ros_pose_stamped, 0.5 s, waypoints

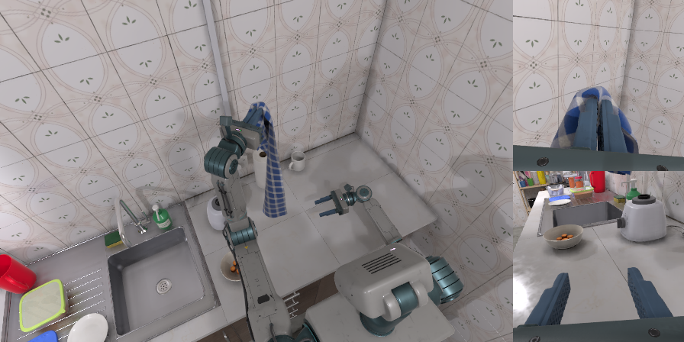R 580 -210 1028, 23 95 -21, 97 -23 -1, 59. L 628 37 1669, 64 -77 0, -77 -64 0, 3. Camera -10 277 2236, 60 -20 -77, -41 -91 -8
right_pose: {position: {x: 0.5795, y: -0.2097, z: 1.0279}, orientation: {x: -0.613, y: -0.480, z: -0.492, w: 0.391}}
right_gripper: {position: 0.0592}
left_pose: {position: {x: 0.6282, y: 0.0370, z: 1.6690}, orientation: {x: 0.638, y: -0.302, z: 0.641, w: 0.301}}
left_gripper: {position: 0.0032}

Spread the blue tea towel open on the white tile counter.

right_pose: {position: {x: 0.5678, y: -0.2273, z: 1.0428}, orientation: {x: -0.576, y: -0.501, z: -0.486, w: 0.425}}
right_gripper: {position: 0.0542}
left_pose: {position: {x: 0.6255, y: 0.0123, z: 1.6684}, orientation: {x: 0.595, y: -0.383, z: 0.595, w: 0.382}}
left_gripper: {position: 0.0000}
